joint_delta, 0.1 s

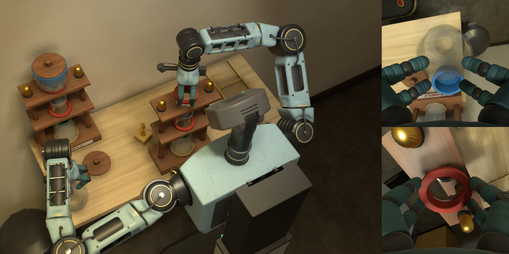R joints 132 19 -91 97 131 -97 111, 343 -5 361, 0 0 -100, 86 -51 0, 62, tips 19 -39 131, 19 40 131, -19 40 131, -19 -39 131. L joints 111 103 -105 125 90 -98 -78, 327 421 142, -1 0 -100, 17 98 0, 38, tips 19 27 111, 19 -27 112, -19 -27 111, -19 27 111. Torso joints 604. Camera -500 546 1671, 46 -32 -83, -50 -87 6

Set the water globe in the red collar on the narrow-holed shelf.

R499500499502499502500484t499512499i501479497m501479497r501520497 L500500500500500500500501t500500500i500500500m500499500r500501500
